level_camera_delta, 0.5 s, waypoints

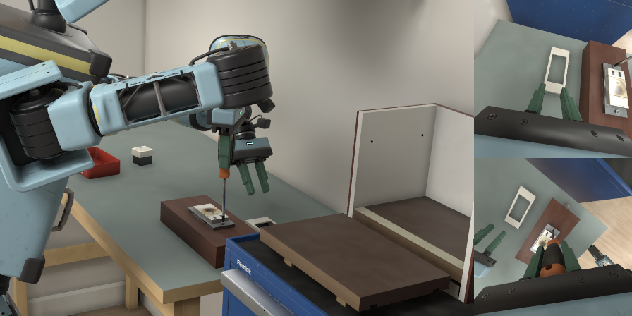R 5 520 1597, 0 100 0, -22 0 -98, 33. L 83 643 1763, 31 77 -56, -87 0 -49, 30. Base. Camera 728, 2 31 95, 100 -5 0

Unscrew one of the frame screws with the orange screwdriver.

R499507501499520500467 L500500500 B500500500
